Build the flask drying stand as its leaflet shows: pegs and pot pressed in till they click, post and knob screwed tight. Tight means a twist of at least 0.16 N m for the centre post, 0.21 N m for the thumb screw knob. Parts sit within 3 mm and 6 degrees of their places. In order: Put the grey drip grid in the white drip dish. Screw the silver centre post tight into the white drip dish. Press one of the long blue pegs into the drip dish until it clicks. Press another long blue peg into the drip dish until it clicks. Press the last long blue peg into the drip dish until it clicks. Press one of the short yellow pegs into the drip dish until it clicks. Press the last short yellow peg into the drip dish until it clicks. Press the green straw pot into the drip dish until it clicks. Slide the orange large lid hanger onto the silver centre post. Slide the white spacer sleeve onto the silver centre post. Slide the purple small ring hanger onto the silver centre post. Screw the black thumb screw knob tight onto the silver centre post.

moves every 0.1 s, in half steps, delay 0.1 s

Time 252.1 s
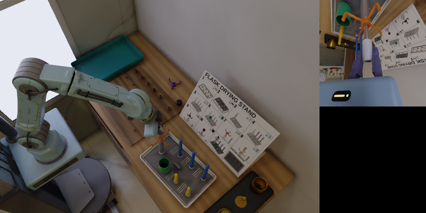C558 R490726366541591499504500600020e396644370

R500542500
R500538500
R501526499
R501516499
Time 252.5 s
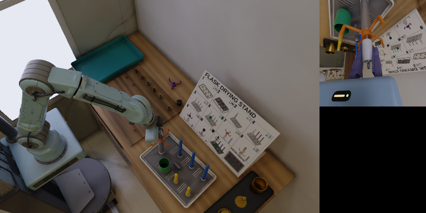C558 R490735366541591499504500600020e400646370

R501510499
hold
hold
R501502499499500499514
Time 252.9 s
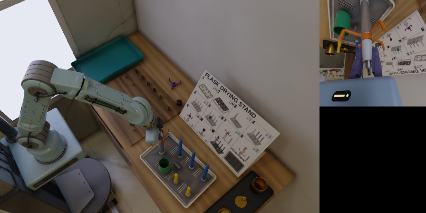C558 R490737366541591499504499600020e401647370

R501502499499500499513
hold
hold
hold
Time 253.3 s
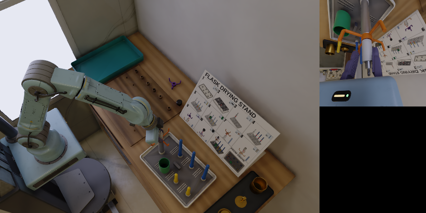C558 R490737366541591498504500600033e401647371

hold
R499496501
R496490504
R489474506
R483458507501502501505
R474448517500506503500
